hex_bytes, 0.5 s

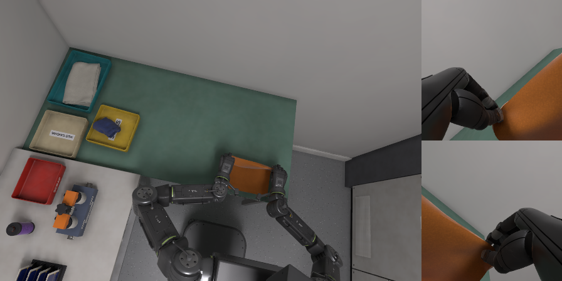R 418 1090 213, 12 81 58, 19 -59 79, 0, tips 13 36 103, 18 49 105, 3 48 104, -10 44 103, -23 46 92. L 212 1089 263, 20 81 55, -24 59 -77, 0, tips 12 -33 105, 15 -36 103, 4 -43 106, -10 -38 102, -23 -40 92. Base. Camera 1213, 10 95 30, 99 -11 0

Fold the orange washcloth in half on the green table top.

80461D8097328337E3FFF800800800800800800800800800800800800800800800819A047F08D08177E0FEB800800800800800800800800800800800800800800800800800800
